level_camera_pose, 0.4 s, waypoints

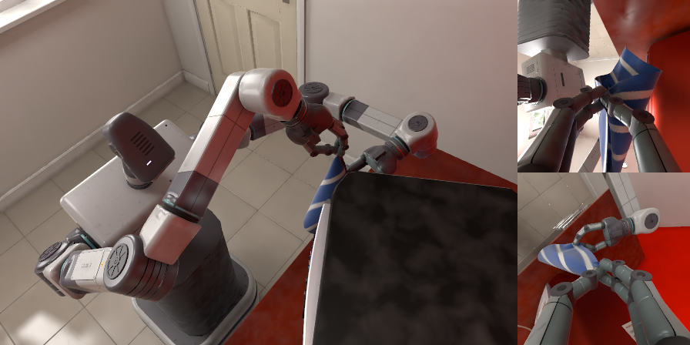R 112 608 538, 57 81 13, 79 -59 17, 0, tips 0 -6 146, 12 2 147, -12 1 147. L 148 798 562, -81 41 -42, 46 0 -89, 0, tips 0 4 146, 12 -6 147, -12 -5 148. Camera 1868, -7 78 62, 100 9 0
R528652385557581513579441517000t500500500i500500500m500500500 L537700391419541458546500411000t500500500i500500500m500500500

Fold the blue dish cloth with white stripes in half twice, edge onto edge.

Rt500527484i500479488m500480488 Lt500471481i500523487m500524486
